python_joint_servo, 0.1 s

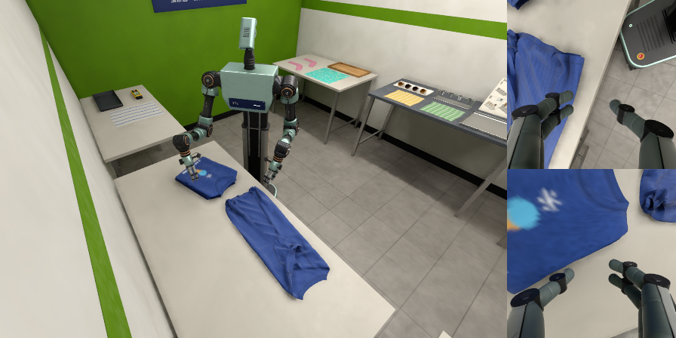R joints 14 9 102 20 -105 -42, 509 -243 935, 15 18 -97, 66 72 23, 49, tips 0 -34 146, 12 33 147, -12 33 147. L joints -17 7 123 19 -91 -19, 375 205 880, 24 -23 -95, -87 38 -31, 52, tips 0 35 145, 12 -34 147, -12 -34 147. Torso joints 808. Base. Camera 1403 358 1895, -72 -18 -67, -24 97 0
right.servo_j([0.236, 0.166, 1.775, 0.357, -1.840, -0.729])
right.gripper.move(0.049)
right.move_thumb(0.000, -0.034, 0.146)
right.move_index(0.012, 0.033, 0.147)
right.move_middle(-0.012, 0.033, 0.147)
left.servo_j([-0.293, 0.118, 2.146, 0.329, -1.589, -0.329])
left.gripper.move(0.052)
left.move_thumb(0.000, 0.035, 0.145)
left.move_index(0.012, -0.034, 0.147)
left.move_middle(-0.012, -0.034, 0.147)
torso.move(0.808)
base.move(0.000, 0.000, 0.000)

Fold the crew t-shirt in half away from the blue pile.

right.servo_j([0.300, 0.086, 1.669, 0.326, -1.841, -0.692])
right.move_thumb(0.000, -0.033, 0.146)
right.move_index(0.012, 0.032, 0.147)
left.servo_j([-0.277, 0.072, 2.117, 0.316, -1.581, -0.240])
left.gripper.move(0.050)
left.move_index(0.012, -0.033, 0.147)
left.move_middle(-0.012, -0.033, 0.147)
